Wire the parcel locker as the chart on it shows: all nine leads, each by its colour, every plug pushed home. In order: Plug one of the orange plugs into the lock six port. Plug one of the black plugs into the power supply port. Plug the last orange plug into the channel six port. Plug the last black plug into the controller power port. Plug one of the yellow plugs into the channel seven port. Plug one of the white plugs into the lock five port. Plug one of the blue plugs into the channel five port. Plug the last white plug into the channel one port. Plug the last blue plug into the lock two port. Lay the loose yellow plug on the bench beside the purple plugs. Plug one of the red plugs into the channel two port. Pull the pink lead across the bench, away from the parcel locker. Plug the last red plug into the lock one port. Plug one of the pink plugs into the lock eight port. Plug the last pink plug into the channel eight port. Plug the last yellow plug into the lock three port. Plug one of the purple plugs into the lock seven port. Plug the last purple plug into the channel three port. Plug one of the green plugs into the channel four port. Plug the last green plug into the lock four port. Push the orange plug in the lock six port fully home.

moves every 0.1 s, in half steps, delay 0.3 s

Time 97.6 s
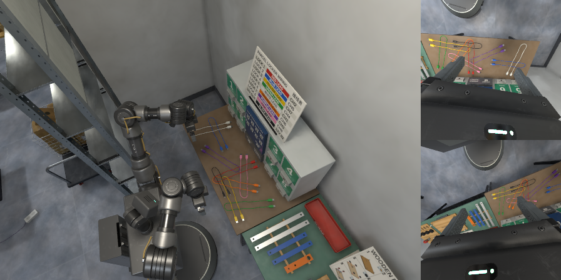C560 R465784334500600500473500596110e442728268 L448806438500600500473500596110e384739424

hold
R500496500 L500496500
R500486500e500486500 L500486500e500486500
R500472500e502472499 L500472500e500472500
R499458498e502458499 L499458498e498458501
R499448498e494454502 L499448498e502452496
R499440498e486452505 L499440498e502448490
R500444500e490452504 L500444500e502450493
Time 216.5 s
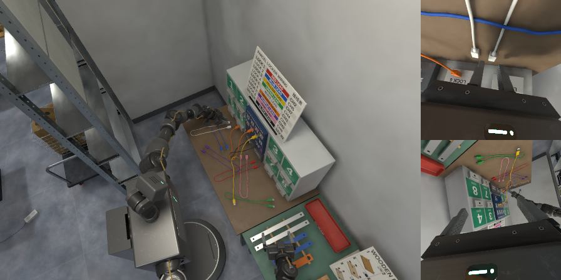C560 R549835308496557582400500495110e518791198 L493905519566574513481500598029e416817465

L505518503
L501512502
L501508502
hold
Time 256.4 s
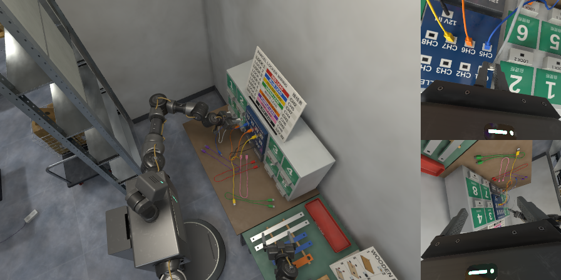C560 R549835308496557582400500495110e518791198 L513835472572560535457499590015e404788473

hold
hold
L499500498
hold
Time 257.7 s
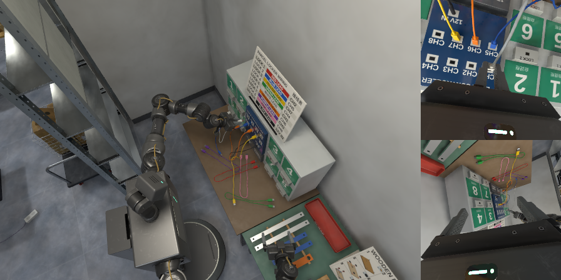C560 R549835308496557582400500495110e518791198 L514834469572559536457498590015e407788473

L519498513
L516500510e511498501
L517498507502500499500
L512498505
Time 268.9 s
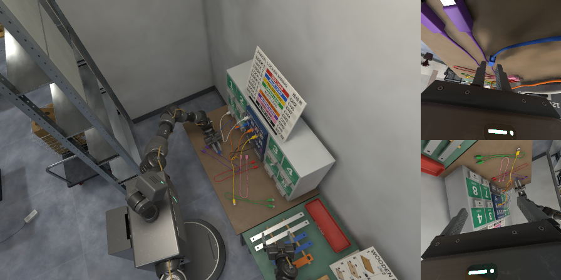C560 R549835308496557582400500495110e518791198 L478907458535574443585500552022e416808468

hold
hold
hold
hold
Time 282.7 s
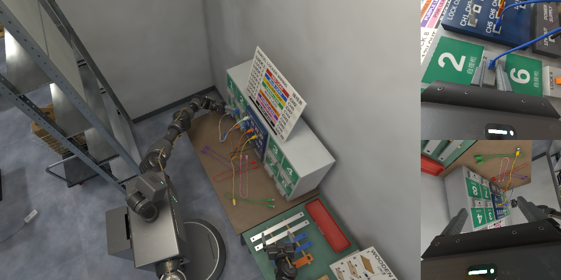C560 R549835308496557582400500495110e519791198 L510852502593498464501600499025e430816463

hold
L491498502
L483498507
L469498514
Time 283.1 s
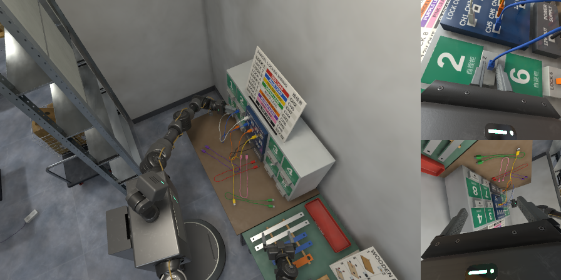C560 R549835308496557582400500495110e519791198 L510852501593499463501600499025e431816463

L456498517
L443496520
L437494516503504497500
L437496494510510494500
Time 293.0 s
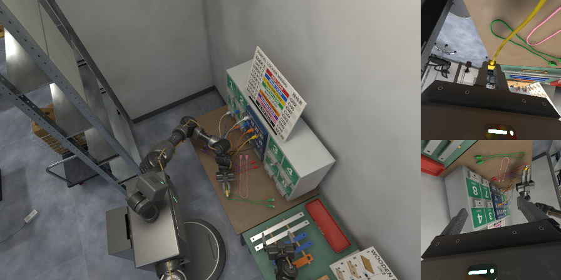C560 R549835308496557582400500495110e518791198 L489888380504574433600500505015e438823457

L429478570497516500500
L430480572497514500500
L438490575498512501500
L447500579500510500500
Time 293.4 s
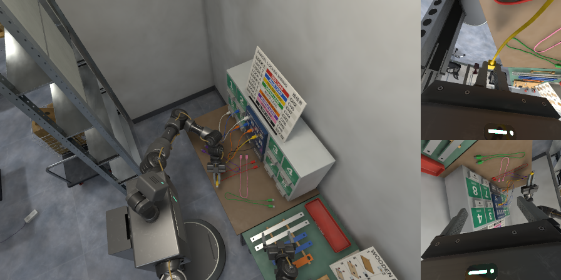C560 R549835308496557582400500495110e518791198 L474884393497574433600500496015e425814465

L456514586498508501500
L460522591
L463528594498504501500
L463528594
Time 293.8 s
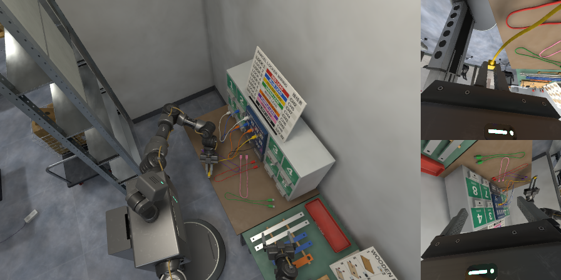C560 R549835308496557582400500495110e518791198 L463882408492573432599499488015e414806469

L463528594500504500500
L461528592
L464526593500504500500
L470528584e524498500
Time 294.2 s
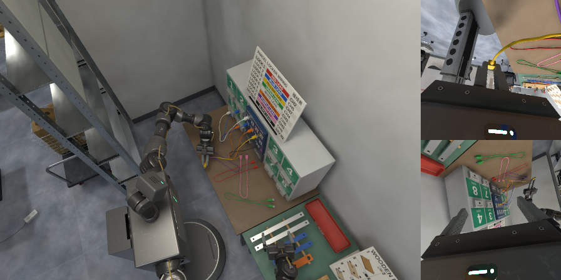C560 R549835308496557582400500495110e518791198 L456887426491572432599499486015e410803470

L491536556500500500500
L513544524501496502500
L530550492500494503500
L540550476500492503500
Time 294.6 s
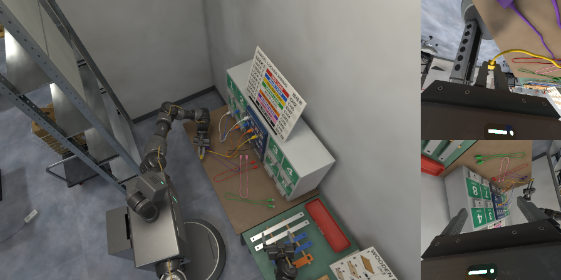C560 R549835308496557582400500495110e518792198 L449892441490572431599499484015e411803470

L539548471
L533542477500496500500
L521534482500496500500
L512526487
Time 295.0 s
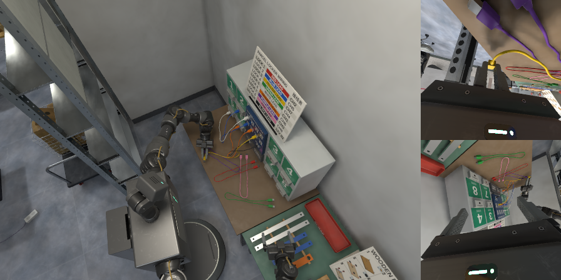C560 R549835308496557582400500495110e518792198 L455902442491571430599501488015e419809468

L506520492
L503514495
hold
hold
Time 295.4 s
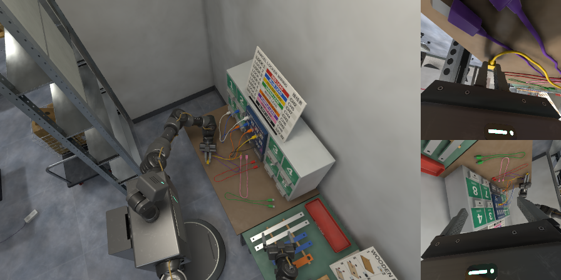C560 R549835308496557582400500495110e518792198 L459909438492571430599501490015e423815466

hold
hold
hold
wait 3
L500500500500500500514
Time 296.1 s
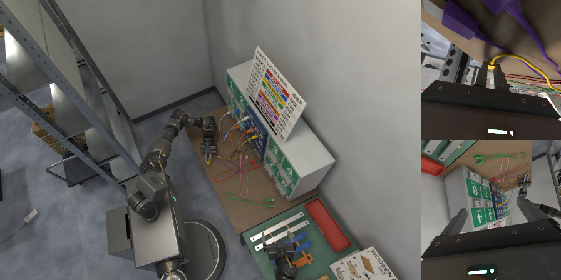C560 R549835308496557582400500495110e518792198 L459910438493571430600501490015e424816465

L500500500500500500511
hold
hold
hold
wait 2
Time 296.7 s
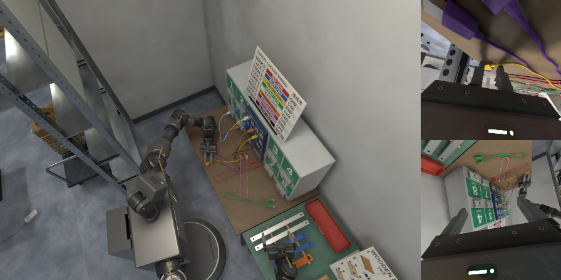C560 R549835308496557582400500495110e518792198 L459910438493571430599501490026e424816465

hold
L498492501
L497484503
L498470504
L498460504500498500500
L504452502500494500500
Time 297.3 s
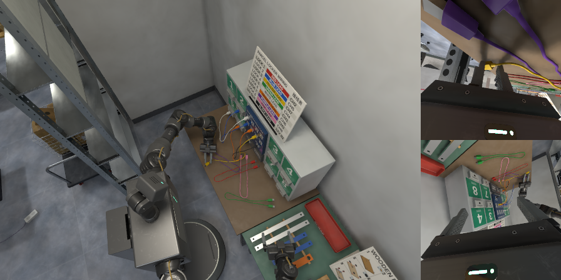C560 R549835308496557582400500495110e518792198 L459910438493571430599501490026e424816465

L512452495500488500500
L525462480502478499500
L535474470503468500500
L544482462501462502500
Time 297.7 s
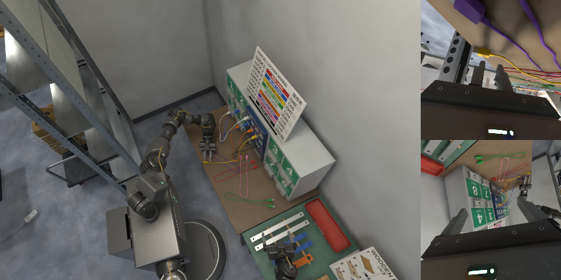C560 R549835308496557582400500495110e518792198 L459903439494571430600501492026e420811467

L548484463500460500500
L549486462502458499500
L551486464502458499504
L551484464502458499500
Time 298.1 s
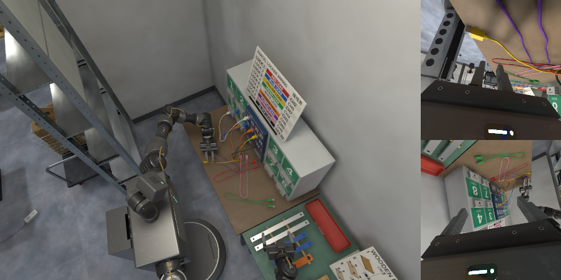C560 R549835308496557582400500495110e518792198 L465897434506573432600501510026e412808469

L551482464502458499500
L548482463502460499500
L548484463500460500500
L551486464500460500500
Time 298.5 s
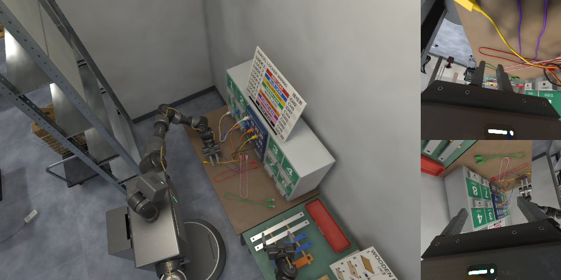C560 R549835308496557582400500495110e518792198 L473894428522573436594501533026e405807469

L549486465501458502500
L549486468503458500500
L549488473503460500503e513516494
L549494483502460499500
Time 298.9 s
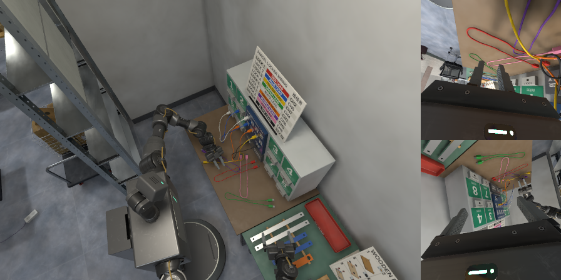C560 R549835308496557582400500495110e518792198 L484891420540574446580501560030e403808469

L553500494500460497500
L549508502500460500496
L549508505500460500500
L549510505500460500500
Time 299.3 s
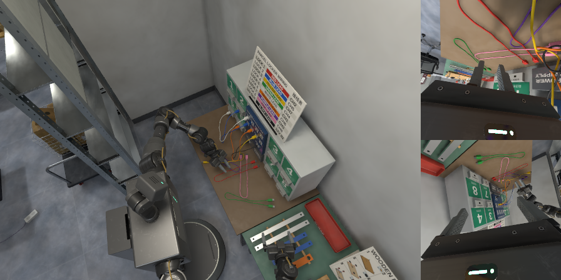C560 R549835308496557582400500495110e518791198 L494889415553575460561500579032e405811468

L546510504500460500500
L548508506502460499500
L549508508502460499500
L549510505500460500500
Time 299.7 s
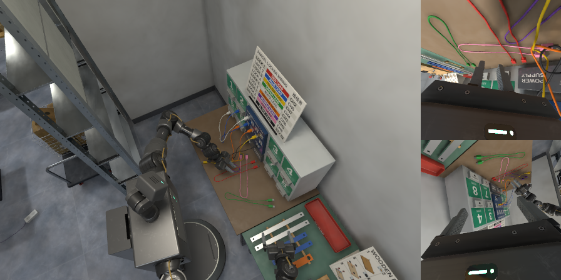C560 R549835308496557582400500495110e518791198 L503890415562575475538500593028e410818465

L549508505500460500500e549538473
L548508503500460500500
L548508506502460499500
L548514509500462500500
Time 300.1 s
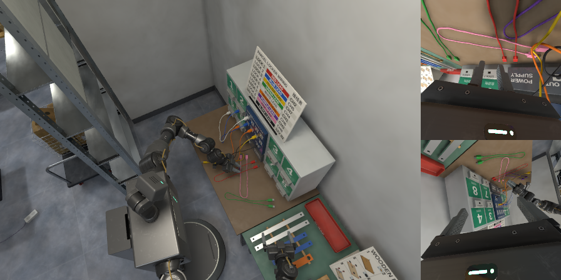C560 R549835308496557582400500495110e518791198 L513892417566574492512500599028e416826461

L550518515501466502500
L551526522501474502500
L549530529500480500500
L542532533500486500500e530510482
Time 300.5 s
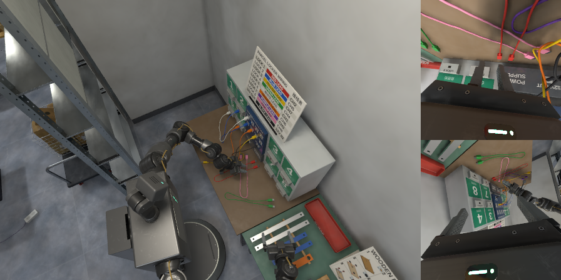C560 R549835308496557582400500495110e518791198 L522894418566574510485500599028e425834455

L536528529500490500500
L530524525502492499500
L521520518502494499500
L515512511500496500500
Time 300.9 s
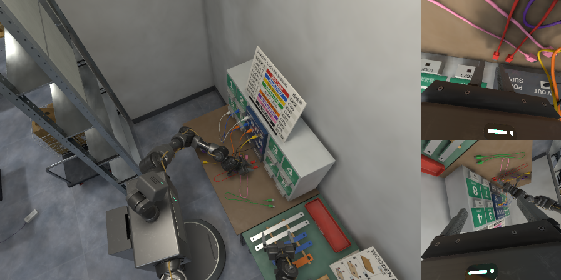C560 R549835308496557582400500495110e518791198 L532900423563575520471500596028e433838449

L509506508500498500500
hold
hold
hold
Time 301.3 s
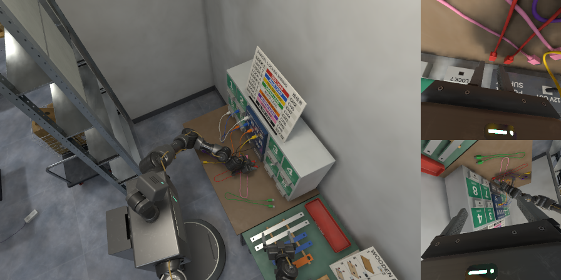C560 R549835308496557582400500495110e518791198 L536904427563575523467499594028e436839447

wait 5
L501504502
L503510503
L505520503
L507526502
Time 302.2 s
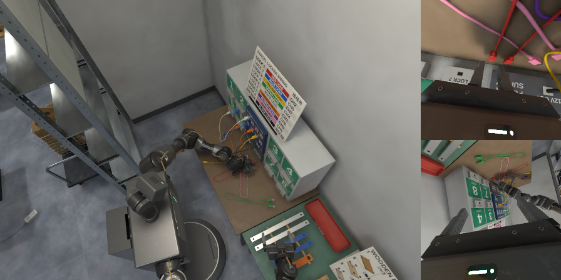C560 R549835308496557582400500495110e518791198 L537904427563574523466499594028e437840447

L507526502499498498500
L504522502
L501516502
L499510498
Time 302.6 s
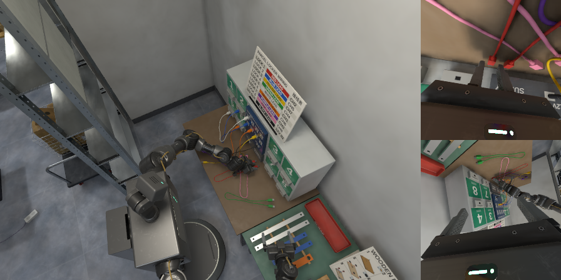C560 R549835308496557582400500495110e518791198 L538908427563574523466499594028e438841445

hold
hold
L500500500
hold
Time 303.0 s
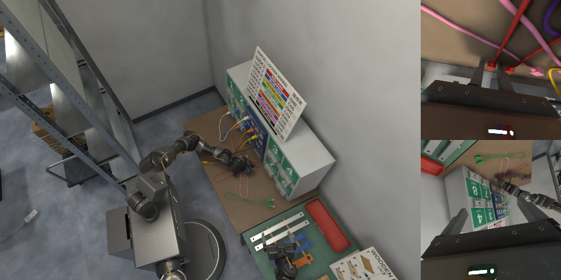C560 R549835308496557582400500495110e518791198 L539911428563574523465500594028e438842444

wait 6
L500500500500500500472
hold
hold
hold
L500500500
hold
hold
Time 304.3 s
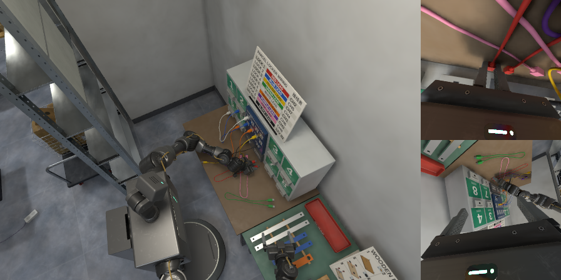C560 R549835308496557582400500495110e518791198 L538911428563574523465500594015e438842444

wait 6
R500498500 L500498500
R500486500e500486500 L500486500e504482502
R500470500e500470500 L500470500e504466502
R500452500e500454500 L500452500e503452503
R497442500e500450500 L498442501e500450503
R497444500e500450500 L500442500e498450501
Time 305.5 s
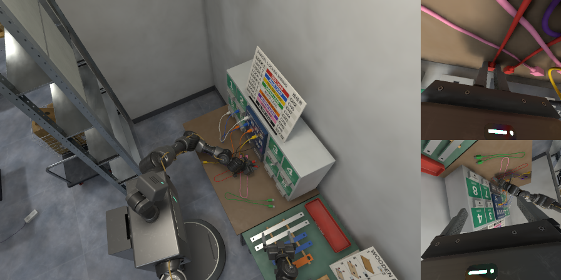C560 R549835308496557582400500495110e518791198 L538911428563574523466500594015e438841444

R500446500e500448500 L500446500e500450500
R500450500e500450500 L500450500e500452500
R500454500e500454500 L500454500e500454500
R500468500e500460500 L500466500e502458496
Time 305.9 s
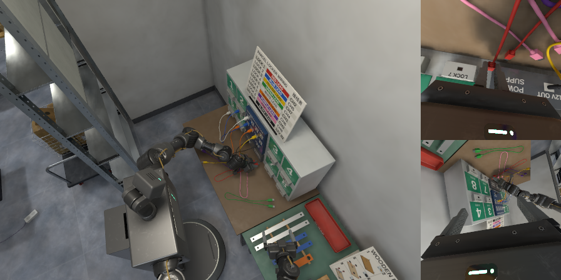C560 R549824308496557582400500495110e518782198 L539900428563574523466500594015e438832445

hold
hold
hold
hold
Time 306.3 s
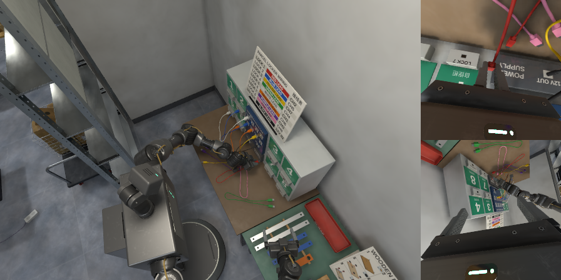C560 R549816308496557582400500495110e518772198 L539892428563574523465500594015e438823444

hold
hold
L496492498
L492484497502500499500
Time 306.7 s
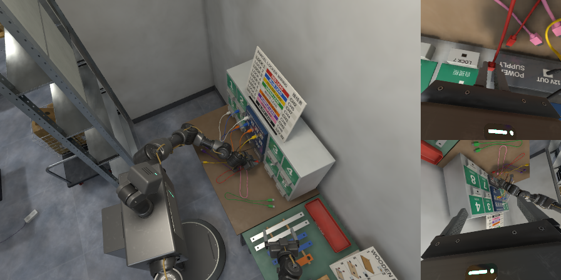C560 R549815308496557582400500495110e519772198 L539891428563574523465500594015e438822444

L485472492502500496500
L477462489502502493500
L466448485503502492500
L459436483505502490500
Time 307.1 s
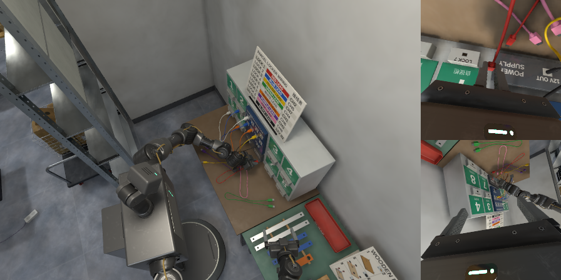C560 R549815308496557582400500495110e519772198 L538890427563574523466500594015e438822445

L454424481505500488500e462472533
L456416486505500488500
L463414500504500489500
L473414521503498492500
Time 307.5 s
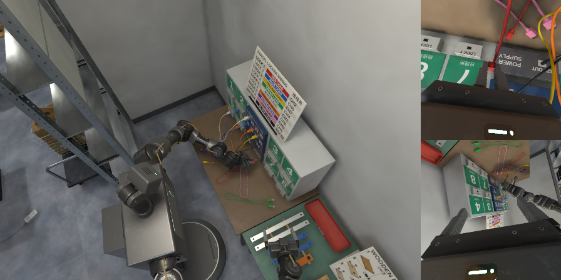C560 R549815308496557582400500495110e519772198 L532881425567570524467500594015e431819449

L482412540
L485412550502496496500e482446537
L486414554500496497500
L488418556502494499500
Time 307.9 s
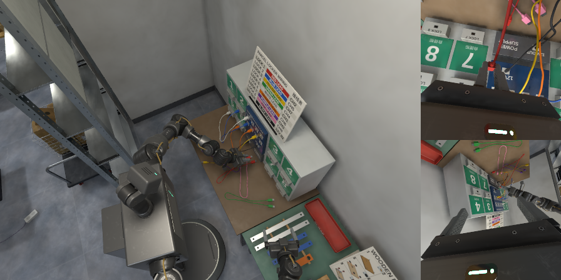C560 R549815308496557582400500495110e519771198 L525864424572564526466500594015e424813456

L489424557
L490434559500494503500
L492448563497494508500
L494464566493494514500
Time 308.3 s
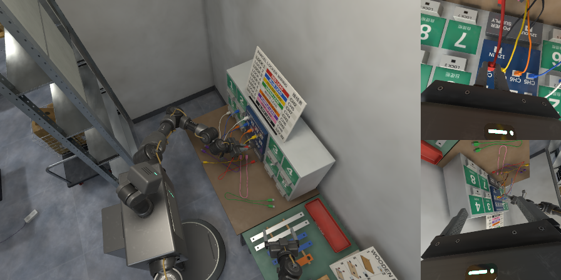C560 R549815308496557582400500495110e519772198 L522848434573562528464500593015e421802463

L497478564493494517500
L498486558493496514500
L497490545496496511500
L496492535497498508500
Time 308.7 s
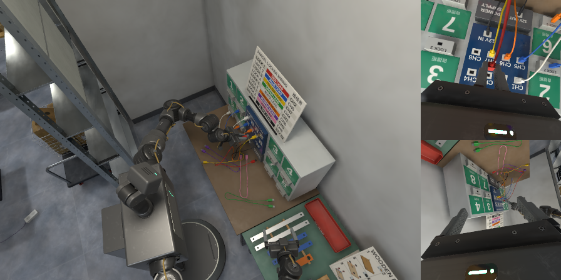C560 R549815308496557582400500495110e519771198 L520837446569566530461500592015e422792466

L500494524497498505500
L500496516498498504500
L501498507
hold
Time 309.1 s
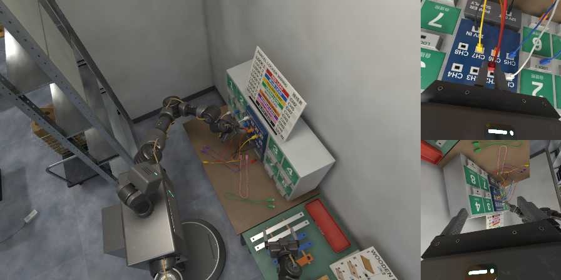C560 R549815308496557582400500495110e519772198 L520835455563572529459499591015e423788468

hold
hold
hold
hold
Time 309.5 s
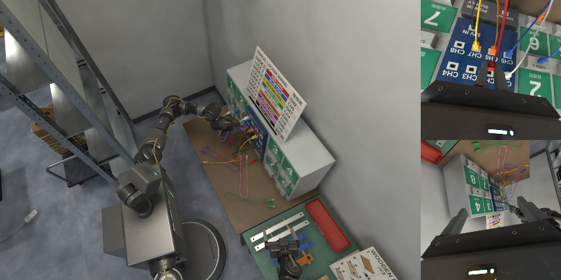C560 R549815308496557582400500495110e519771198 L520834457562573529458499591015e423787468

hold
hold
hold
hold
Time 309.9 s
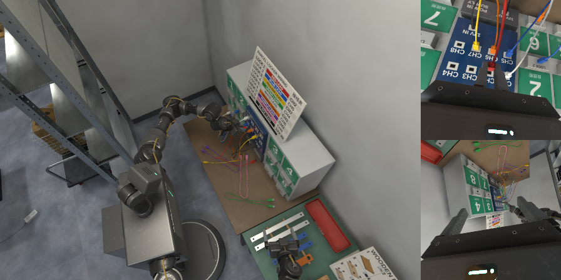C560 R549815308496557582400500495110e519771198 L520834457562573529458499591015e423787468

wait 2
L503500503
L505500506
L509498511
L513498512
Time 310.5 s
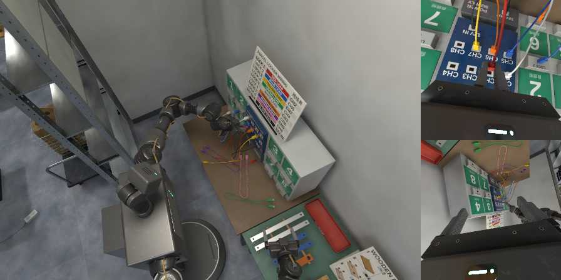C560 R549815308496557582400500495110e519771198 L520834457562573529458499591015e423787468

L518498514499502498500
L519498513
L518498511
L515498508502500499500
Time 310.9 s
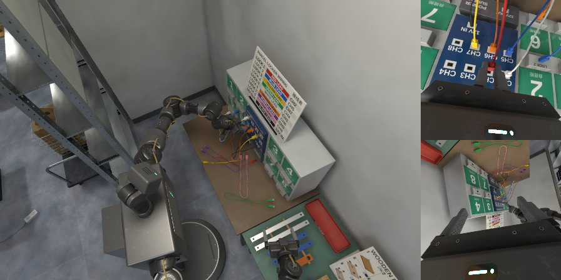C560 R549815308496557582400500495110e519771198 L521834459562573529458499591015e424787468

L510500505
L507500502
hold
hold
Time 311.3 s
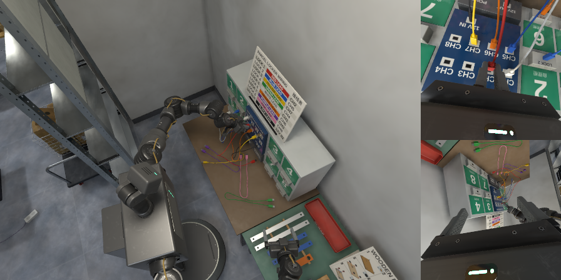C560 R549815308496557582400500495110e519771198 L525834461562573528459500591015e425788467

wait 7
L501498502498498501500
L503498503
L505498503e506492500
L507500502
L507500502
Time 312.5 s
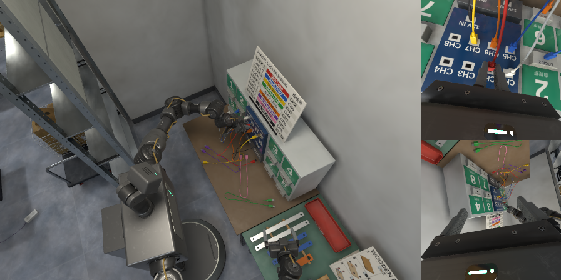C560 R549815308496557582400500495110e519771198 L526834461562573529459500591015e426788467

L507500505
L507500505
L508500506
L508500506
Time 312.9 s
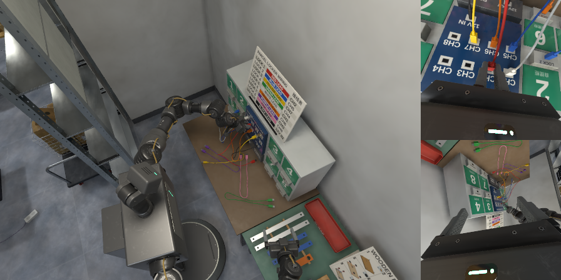C560 R549815308496557582400500495110e519771198 L527834462562573528458500591015e427787467

L511500506
L509500508
L511500506
R501500502 L512500508
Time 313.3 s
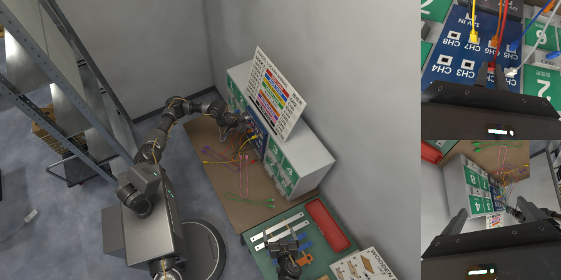C560 R549815308496557582400500495110e518771198 L528834462562574528458500591015e428787467

L514500509
L515500511
L516500510
L514500509
